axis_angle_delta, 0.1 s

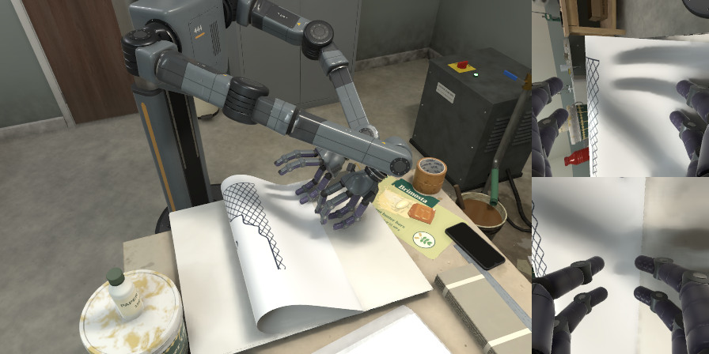R 670 -246 91, -49 -45 -75, 55 50 -67, 36, tips 22 -28 176, 22 27 176, -22 27 176, -22 -27 176. L 517 -175 114, -66 -62 -42, 31 29 -91, 138, tips 22 78 176, 22 -80 176, -22 -80 176, -22 78 176. Camera 925 -1021 967, -38 64 -66, 88 47 -5

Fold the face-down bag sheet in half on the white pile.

right position: 0.0 -0.6 1.9; rotation: 0.45 0.04 0.89 5.6; gripper: 8.1; thumb: 0.0 -2.5 0.0; index: 0.0 2.6 0.0; middle: 0.0 2.6 0.0; ring: 0.0 -2.6 0.0
left position: 0.0 0.0 -0.2; rotation: 0.74 0.40 0.53 0.1; gripper: 14.3; thumb: 0.0 0.5 -0.1; index: 0.0 0.0 0.0; middle: 0.0 0.0 0.0; ring: 0.0 0.5 -0.1
